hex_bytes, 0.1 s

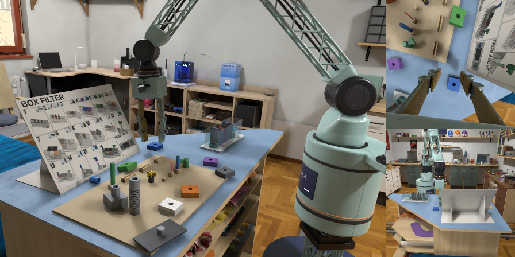R -142 392 1159, 9 99 -7, -92 11 37, 66. Base. Camera 465, 2 29 96, 100 -6 0

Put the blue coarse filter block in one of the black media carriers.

76F83081379C7F0825A03800800800
